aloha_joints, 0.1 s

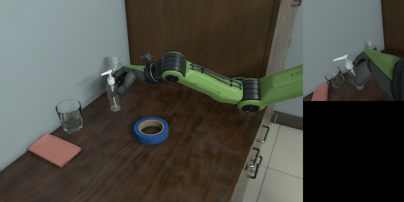R joints 34 39 87 -69 98, 667 -511 133, 80 1 -60, 5 -100 6, 29, tips 16 25 124, 21 69 125, 4 70 125, -12 65 121. Torso joints 512. Camera 737 285 596, -20 -81 -55, -96 26 -4
[0.600, 0.672, 1.517, -1.210, 1.711, 0.31, 0.016, 0.025, 0.124, 0.021, 0.069, 0.125, 0.004, 0.070, 0.125, -0.012, 0.065, 0.121, 0.512]

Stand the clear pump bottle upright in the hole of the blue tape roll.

[0.485, 0.694, 1.744, -1.359, 1.777, 0.15, 0.016, 0.038, 0.121, 0.021, 0.061, 0.123, 0.004, 0.065, 0.123, -0.012, 0.065, 0.122, 0.512]
